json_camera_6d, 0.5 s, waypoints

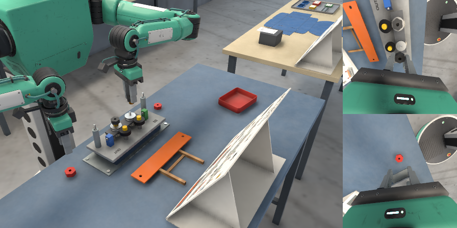R -315 93 906, 1 83 57, -55 -47 69, 42. L -139 -59 1043, 2 82 57, -59 -45 67, 28. Base. Camera 713, -1 -82 -57
{"right": {"position": [-0.315, 0.093, 0.906], "rotation": [-0.835, 0.319, -0.448, -0.550, -0.467, 0.693], "gripper": 0.042}, "left": {"position": [-0.139, -0.059, 1.043], "rotation": [-0.807, 0.350, -0.476, -0.590, -0.453, 0.668], "gripper": 0.028}, "base": [0.000, 0.000, 0.000]}

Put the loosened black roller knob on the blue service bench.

{"right": {"position": [-0.272, 0.027, 0.918], "rotation": [-0.908, -0.227, 0.353, 0.419, -0.517, 0.746], "gripper": 0.036}, "left": {"position": [-0.021, -0.089, 1.086], "rotation": [-0.967, 0.156, -0.201, -0.254, -0.550, 0.795], "gripper": 0.015}, "base": [0.000, 0.000, 0.000]}
